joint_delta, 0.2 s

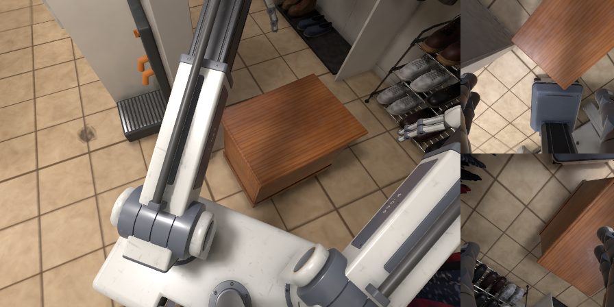R joints 23 108 89 0 -109 -113, 496 -356 904, 0 0 -100, 0 100 0, 126, tips 0 -75 146, 12 74 147, -12 74 147. L joints 4 115 226 0 -115 86, 636 215 1015, 0 0 -100, 0 -100 0, 126, tips 0 75 145, 12 -74 147, -12 -74 147. Torso joints 478. Camera 20 24 1429, 42 17 -89, 38 -93 0

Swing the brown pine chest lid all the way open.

R500504501500496500500 L500503502500497501500 T476
